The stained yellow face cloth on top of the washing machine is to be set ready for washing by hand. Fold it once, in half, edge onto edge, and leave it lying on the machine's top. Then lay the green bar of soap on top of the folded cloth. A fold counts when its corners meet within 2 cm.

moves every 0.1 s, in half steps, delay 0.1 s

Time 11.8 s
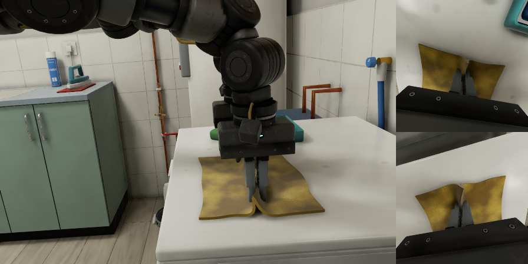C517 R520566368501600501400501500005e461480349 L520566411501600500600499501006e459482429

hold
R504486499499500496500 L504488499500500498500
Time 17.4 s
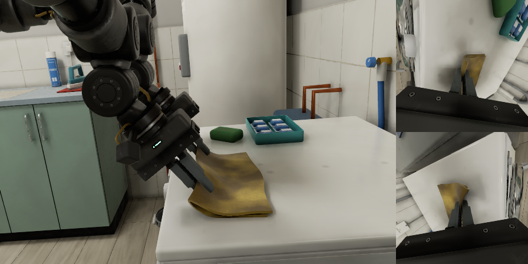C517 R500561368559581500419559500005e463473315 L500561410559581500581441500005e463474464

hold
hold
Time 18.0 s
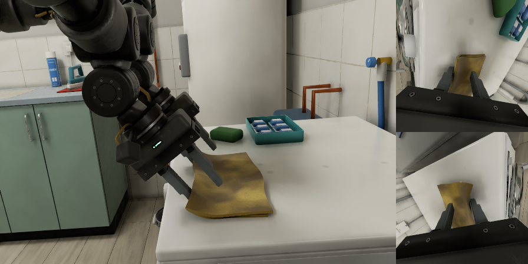C517 R500561368559581500419559500040e463473315 L500561411559581500581441500040e463474464

R490484499499500504500 L490484499501500504500
R480462501499500510500 L482462500501500508500e498454496
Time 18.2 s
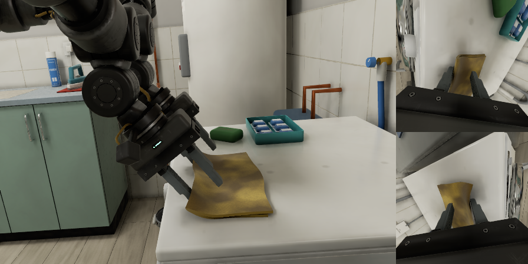C517 R500561368559581500419559500040e463473315 L500561411559581500581441500040e463474464

R478444501500500518500 L480442501500500518500e494422499
R484438500500500528500e493434489 L484436500502500528500e491422505
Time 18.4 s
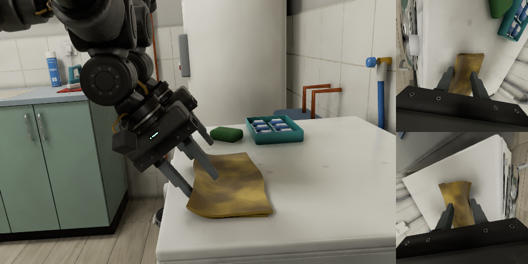C517 R498556368556583500417556500040e463470315 L498557411556583500583444500040e463471463

R494440499500500534500e489424495 L494438501500500534500e490438513
R502446500498500534500e488430500 L500446500500500534500e491454509
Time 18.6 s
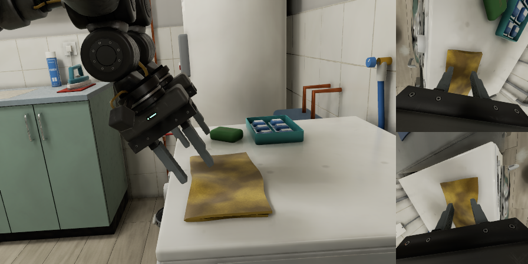C517 R497550368547588500412547500040e463465314 L496550410547588501588453500040e462463464

R504462501499500526500 L504462501499500526500
R502480502 L502480500
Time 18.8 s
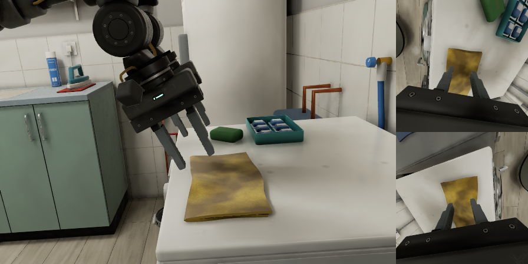C517 R497545368537593500407537500040e461457314 L497545411537593500593463500040e461458465

hold
hold
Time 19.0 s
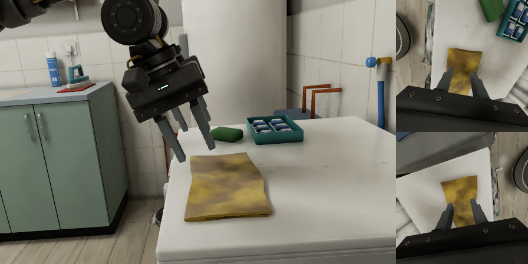C517 R497544368534594500406534500040e461455314 L497544411534594500594466500040e461456465

hold
R493488479501504504500 L509498523499486504540
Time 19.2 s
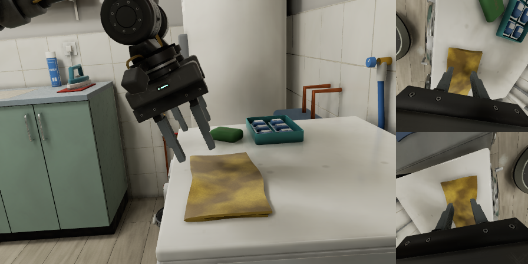C517 R497544368534594500406534500040e461455314 L497544411534594500594466500040e461456465

R484476456503510510500 L518498546495472511540
R479462432504516516500e480468438 L529496573492458515540e495492539
